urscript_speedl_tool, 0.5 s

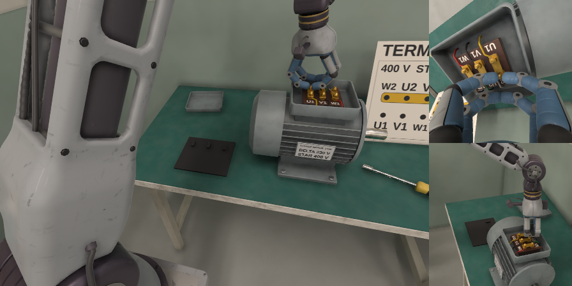R 236 308 533, 21 98 -3, -80 18 58, 4, tips 19 -10 131, 18 11 131, -18 6 129, -18 -6 129. Base. Camera 535, -5 68 73, 100 7 0

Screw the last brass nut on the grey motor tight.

speedl(in_tool([0.000, -0.006, 0.001, 0.04, 0.05, 0.34]), a=5)
rq_move(255)
set_thumb([0.000, 0.000, 0.000])
set_index([0.000, 0.000, 0.000])
set_middle([0.000, 0.000, 0.000])
set_ring([0.000, 0.000, 0.000])
set_base([0.000, 0.000, 0.000])
